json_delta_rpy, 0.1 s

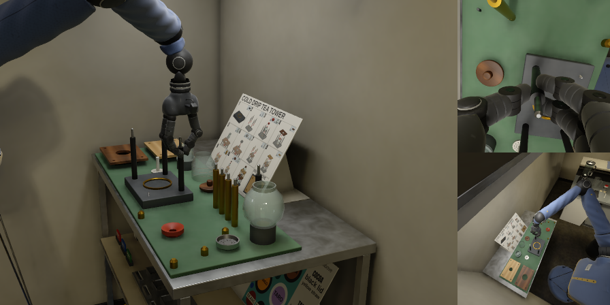R 719 -127 173, 0 0 -100, -96 -28 0, 3, tips 0 -13 176, 15 12 178, -15 12 177. Base. Camera 482 -1605 643, 24 92 -31, 97 -25 1

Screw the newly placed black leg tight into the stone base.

{"arm": {"position": {"x": 0.1, "y": -0.6, "z": 0.0}, "rotation": {"roll": 0.0, "pitch": -0.1, "yaw": -9.7}, "grip": 0.00}}
